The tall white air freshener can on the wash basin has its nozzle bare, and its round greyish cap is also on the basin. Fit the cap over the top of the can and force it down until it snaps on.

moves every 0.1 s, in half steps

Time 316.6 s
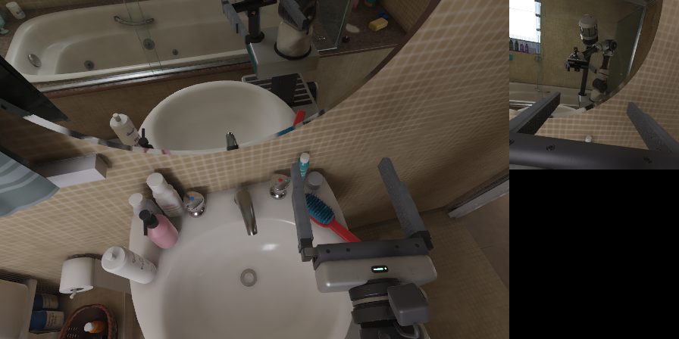C559 R535586304495507600600498506128e615542217

hold
R504504500496500500500
R514512503489500500500
R524526508481498501500
R532540511470496500497
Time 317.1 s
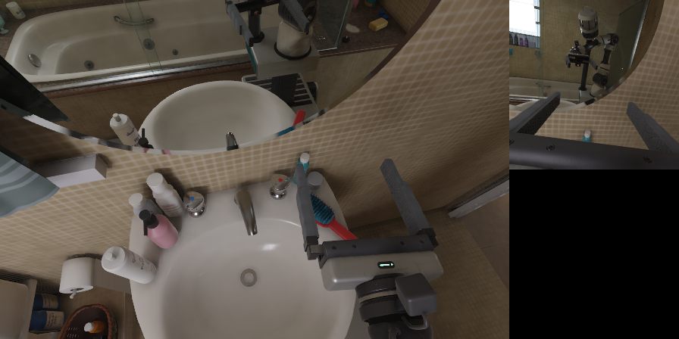C559 R537589305494514599600498506126e618542216

R531554520462496501500
R528566530458496501492
R522578543455496500500
R520586552454494498492
R517594562454494498500
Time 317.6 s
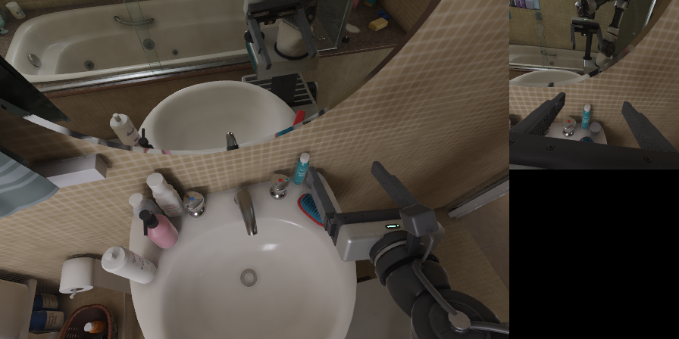C559 R543605313491544589600500510109e624543215

R515600569456494497492
R513608570458492497500
R513612568462490495492
R512618562466488494500
R514620555472486493492
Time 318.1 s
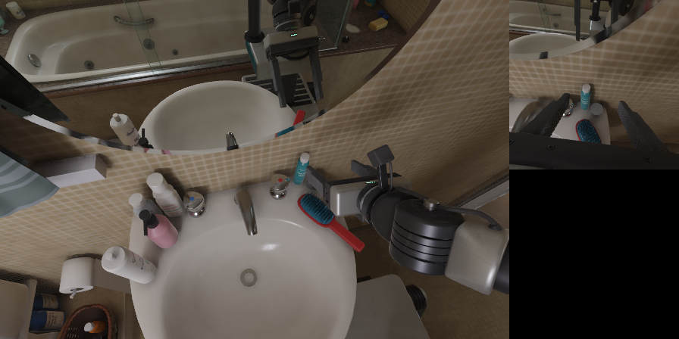C559 R545629327489568572599500516085e613541221

R518624547478482493500
R525624538485476495492
R533618532490470497500
R543604529498464501500
R548578525504460505500
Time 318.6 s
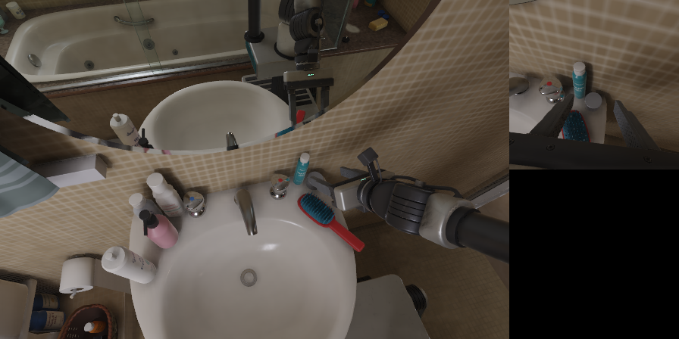C559 R552653336477574563594499535077e597543230

R544550515510458509500
R539526507513458512500
R529508502513458512503
R519500499512458510500
R509496496512460508496
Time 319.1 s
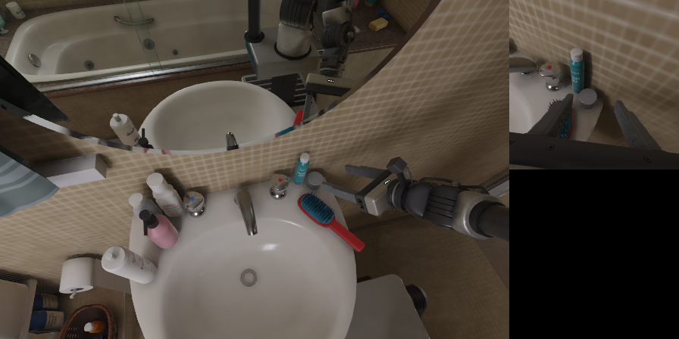C559 R559658337453566558578501562080e594544237

R504498494508468505500
R500498496506474504500
R499498498505484502500
R500500500503492501500
hold
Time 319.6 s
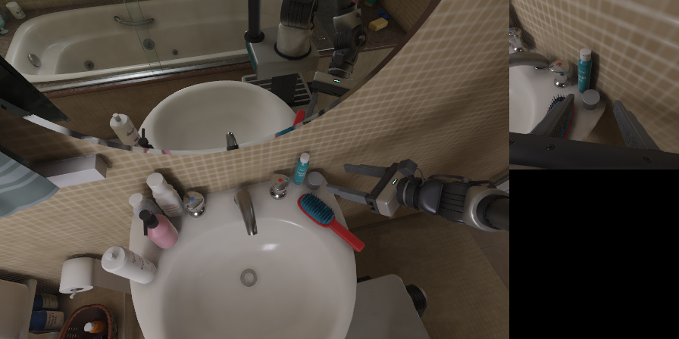C559 R559657336443563553568500573076e593546242

R500500500
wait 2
R489512506500500500482
R480526514
R464542524
R457552529
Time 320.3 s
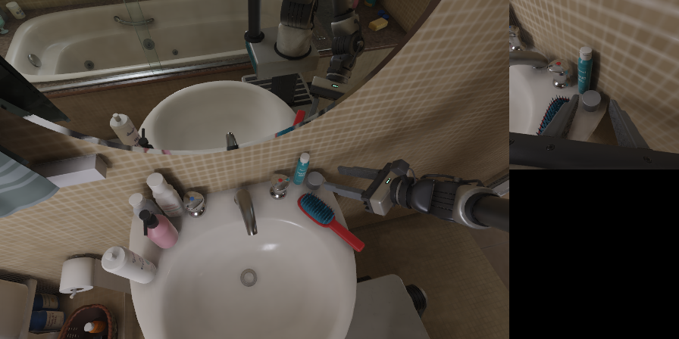C559 R556661339443563553568500573058e589548246

R457552529
R465548526
R472540521
R479534519
R482530515
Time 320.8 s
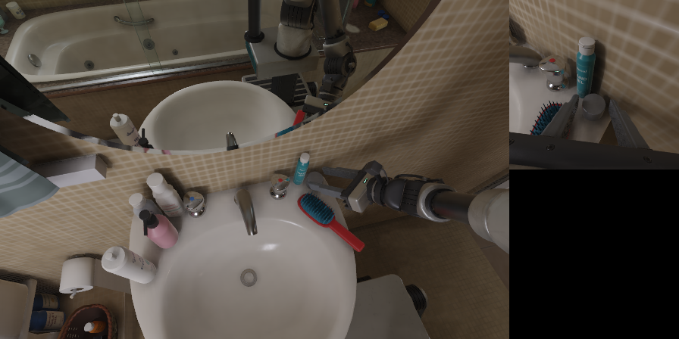C559 R549671344443563553568500573058e579555256

R483526513
R490518508
hold
hold
hold
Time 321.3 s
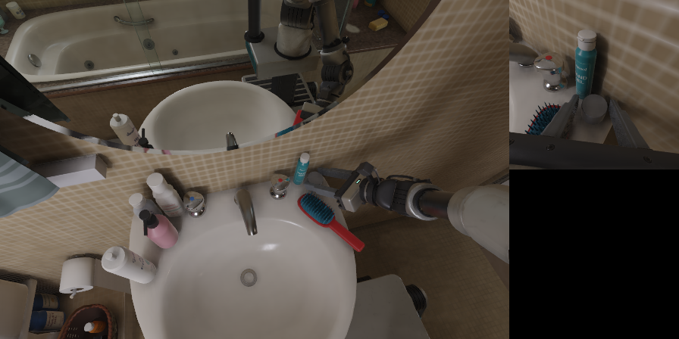C559 R547674346443563553568500573058e576557258

R500500500500500500460
R500500500500500500460
R500500500500500500460
R500500500500500500490
R500498500500500500490e494500496
R503484497500500500490
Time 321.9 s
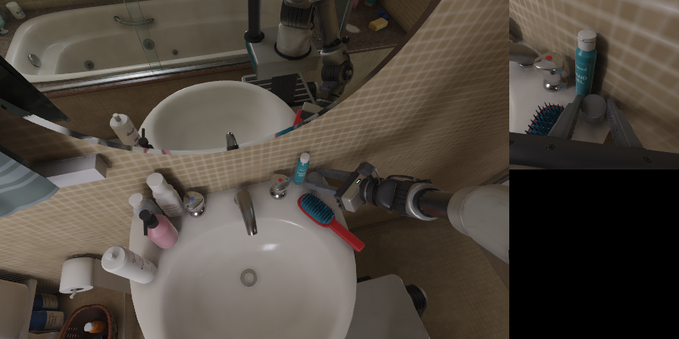C559 R547674346443563553568500573047e575558258

R508468493
R518452485
R526444478
R525446476
R522458479
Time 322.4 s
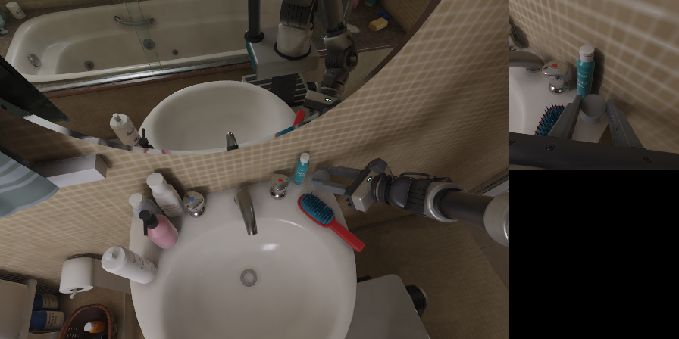C559 R550665342443563553568500573047e583551250

R514476486
hold
R502496499
hold
hold
hold
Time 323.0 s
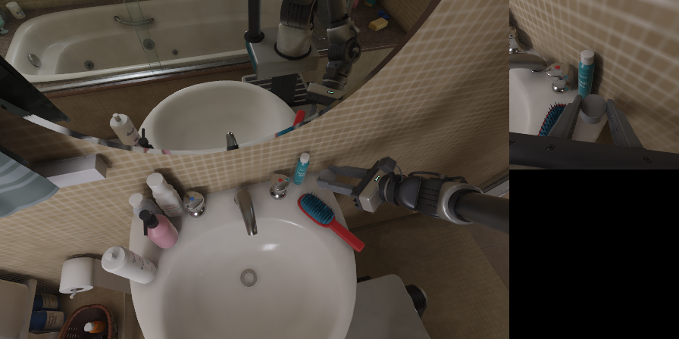C559 R552662341443563553568500573047e586549247

R500484487500496500500
R496468472500492500500
R481448449500486500500
R459440432500482500500
R436438419500480500500
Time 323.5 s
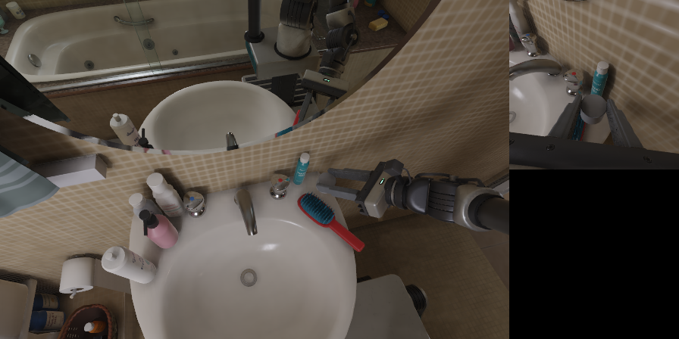C559 R548653332439563548562500579047e594545239

R417442416500478500500
R403448417500478500500
R394452422500478500500
R390454428500478500500
R387454431500476500500
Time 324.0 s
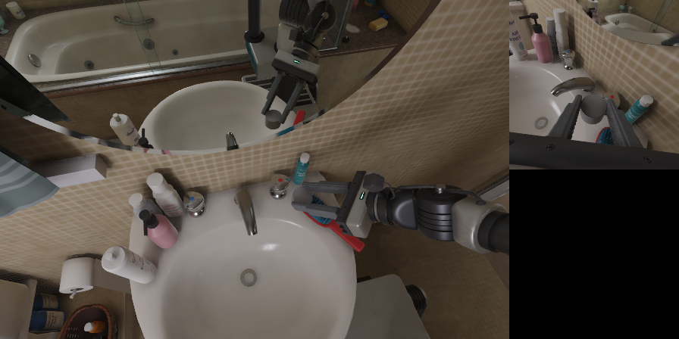C559 R526642315432563538549499587047e604542227

R384454435498476501500
R382454437498476501500
R382456437500476500500
R381458438500476500500
R381460438500476500500
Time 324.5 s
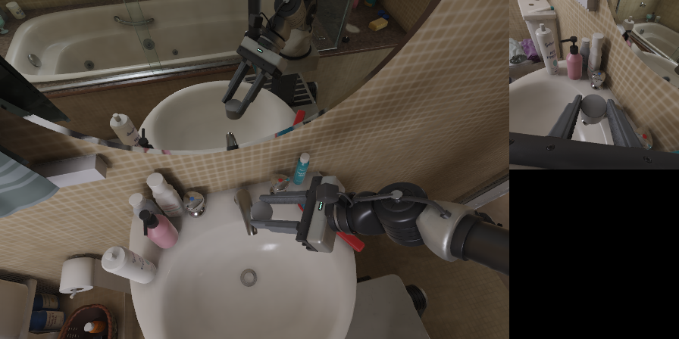C559 R501633302427563525533500595047e602542226

R379462439501476502500
R379466439501476502500
R378468437499476503500
R378472437498476501500
R380474436500476500500e433514508
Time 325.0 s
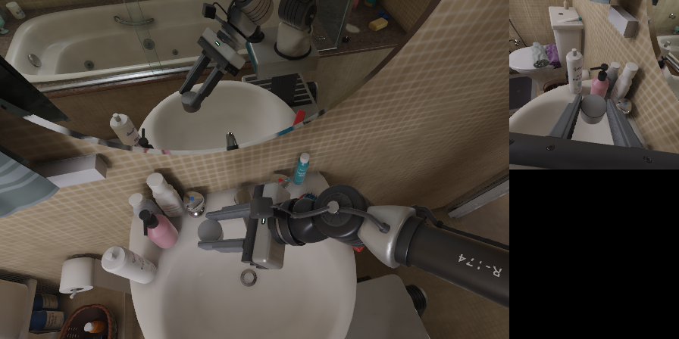C559 R475626288424563512515500599047e592543228

R385476438501476502500e433516504
R395480443501478502500
R417484456501482502500
R441488469501488502500
R467492480
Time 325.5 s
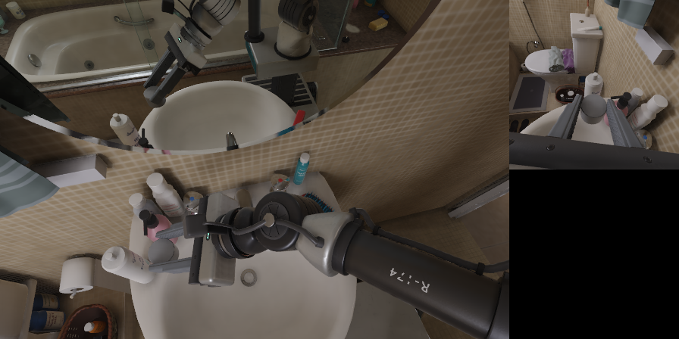C559 R456622278422563502502500600047e579547229

hold
R495498498500498500500
hold
hold
hold
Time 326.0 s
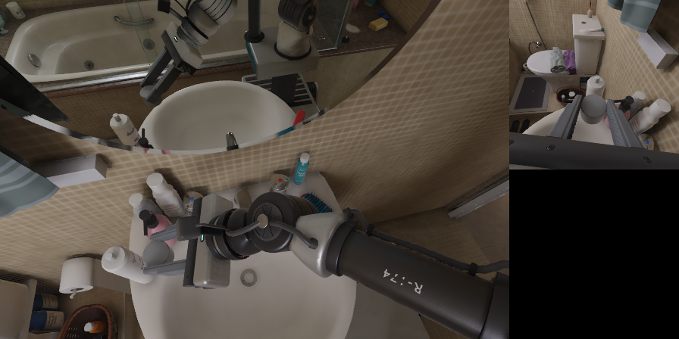C559 R455622278422563501501500600047e578547229

R481496501
R458492503
R432488502
R416486504498502501500
R410488504
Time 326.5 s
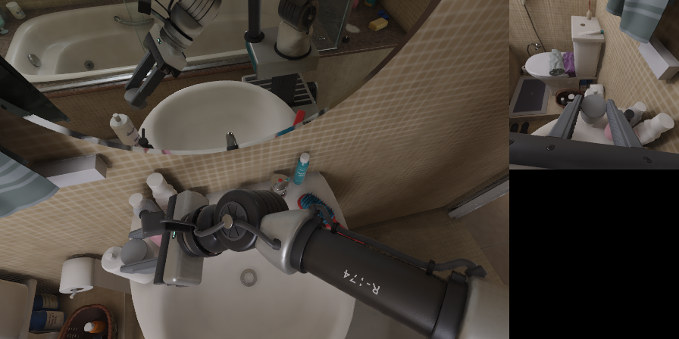C559 R444620278423563500501500600047e571550230

R412492503
R423500505
R437510502
R458522501
R477528500
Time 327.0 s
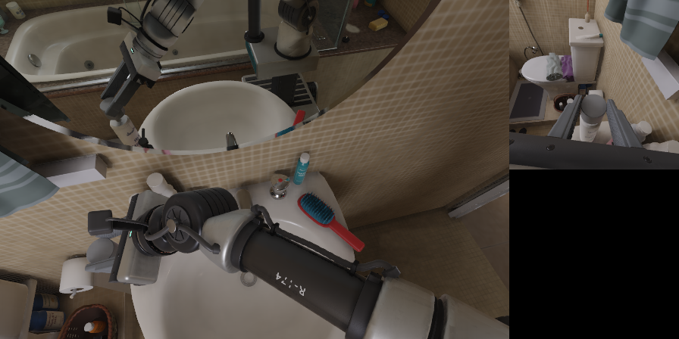C559 R430622279423563501501501600047e558558232

R492530501
R498530501
R500526500
R500522500
R503518501
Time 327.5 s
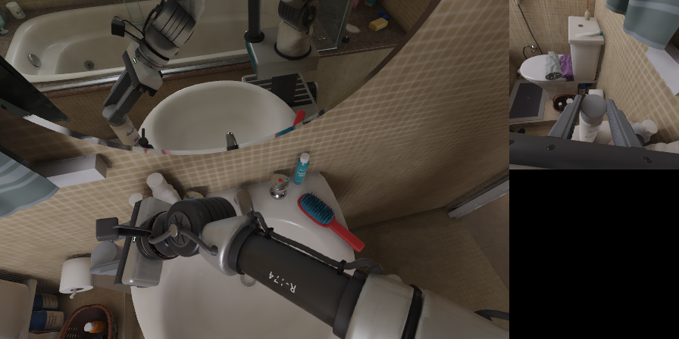C559 R429627279422563501501501600047e557559234

R501516502
R500522500
R500526500
hold
R500526500
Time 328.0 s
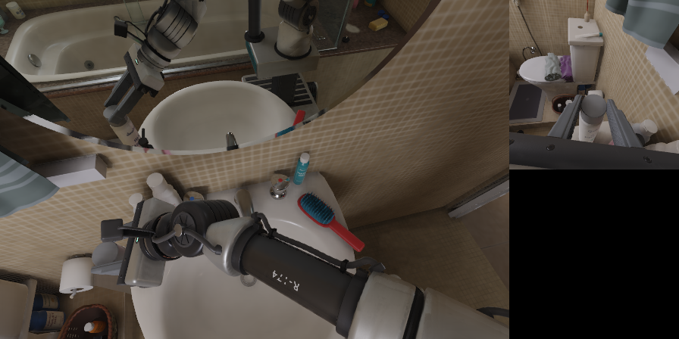C559 R429627279421562501502500600047e557559234

hold
hold
R500514500499500498500
R500504500
R500496500
R500490500500500500500
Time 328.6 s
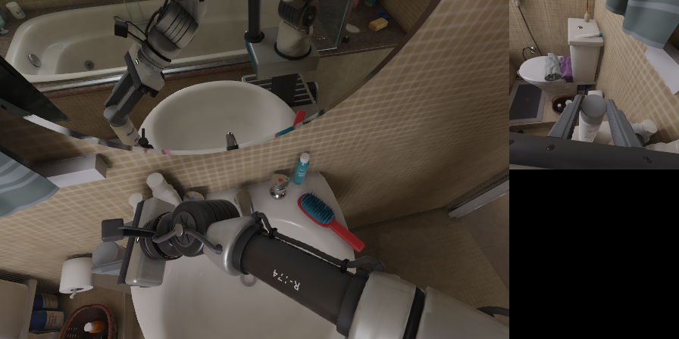C559 R429627279421562501501500600047e557559234

R500488500
hold
hold
hold
R500502500
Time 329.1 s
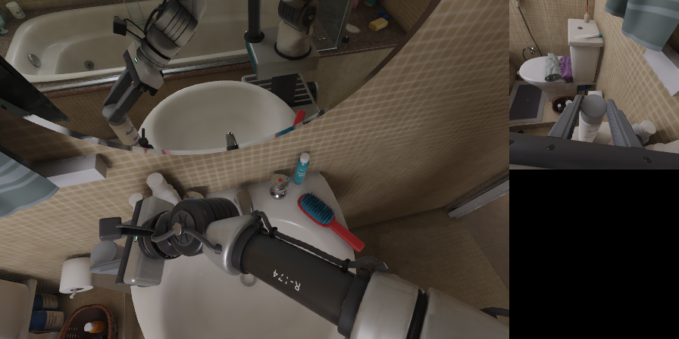C559 R429626279421561501502500600047e558558234

R500508500
R502510499
R502508499
hold
R501502502500500500529
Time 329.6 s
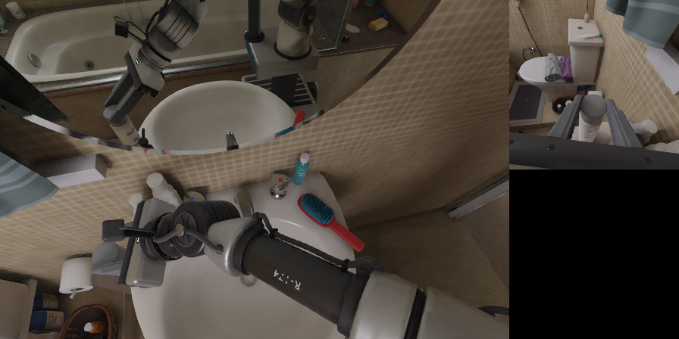C559 R429627279421561501501500600048e558558234

hold
hold
R500502500
R502500499
R513488500
R525472499
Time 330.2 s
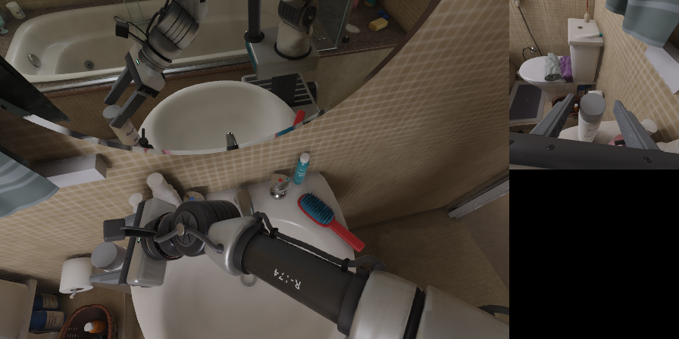C559 R430627279421561501501500600076e558558234

R545452500
R559438499
R568428498
R568430498
R555442499499500498500
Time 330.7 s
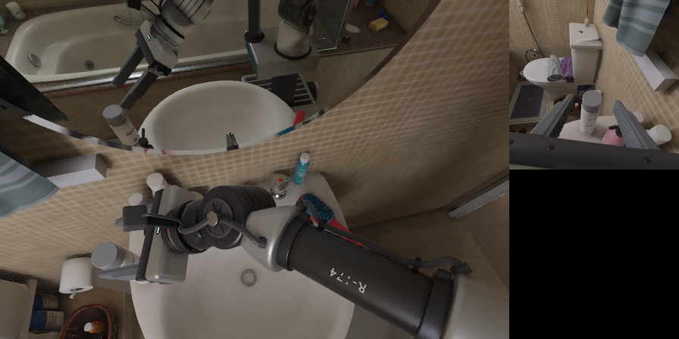C559 R442614279421561501502500600076e570551231

R540458500
R523476500
hold
hold
hold
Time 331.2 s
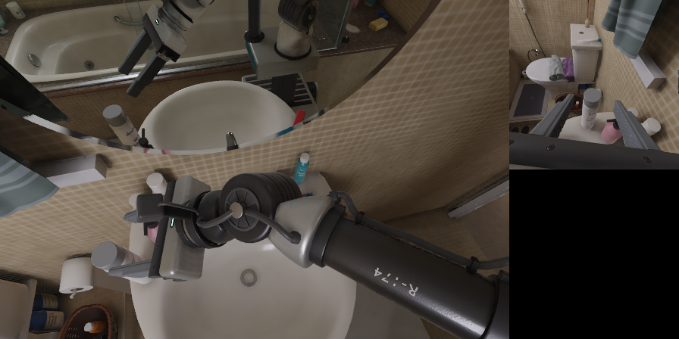C559 R447609279421562501502500600076e575548230

hold
hold
hold
hold
hold
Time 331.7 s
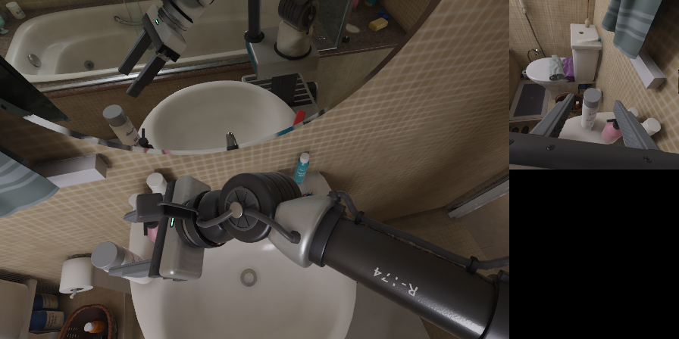C559 R447609279421562501502500600076e575548230

hold
hold
hold
hold
hold
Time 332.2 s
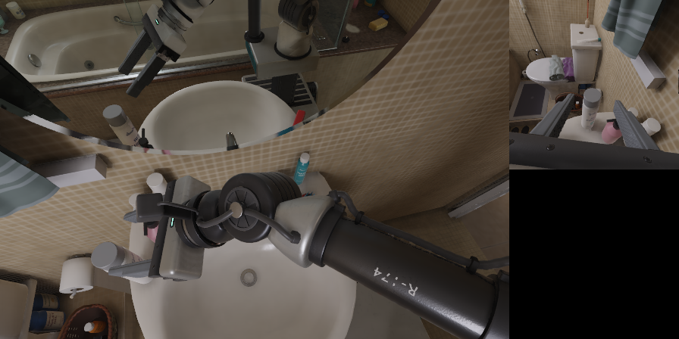C559 R447609279421562501502500600076e575548230

done
